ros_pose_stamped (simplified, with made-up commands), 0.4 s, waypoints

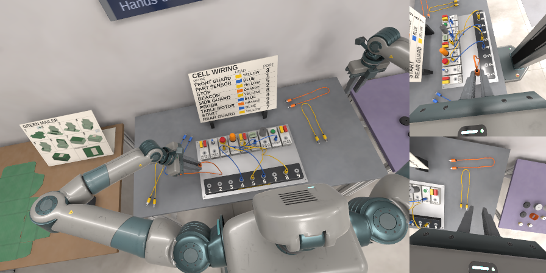R 601 -480 278, 0 0 -100, 1 -100 0, 27. L 404 236 210, 1 -51 -86, -100 0 -1, 14. Base. Camera 29 108 1163, 47 7 -88, -13 -98 -15
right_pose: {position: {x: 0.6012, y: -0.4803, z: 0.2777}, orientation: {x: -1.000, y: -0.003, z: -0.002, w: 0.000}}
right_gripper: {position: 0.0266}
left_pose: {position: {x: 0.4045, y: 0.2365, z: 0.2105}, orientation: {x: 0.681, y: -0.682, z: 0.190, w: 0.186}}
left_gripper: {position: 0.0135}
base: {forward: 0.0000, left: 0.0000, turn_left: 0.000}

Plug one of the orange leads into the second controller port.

right_pose: {position: {x: 0.6009, y: -0.4805, z: 0.2777}, orientation: {x: -1.000, y: -0.003, z: -0.002, w: 0.000}}
left_pose: {position: {x: 0.3664, y: 0.1759, z: 0.1105}, orientation: {x: 0.667, y: -0.663, z: 0.241, w: 0.241}}
left_gripper: {position: 0.0000}
base: {forward: 0.0003, left: 0.0001, turn_left: 0.001}
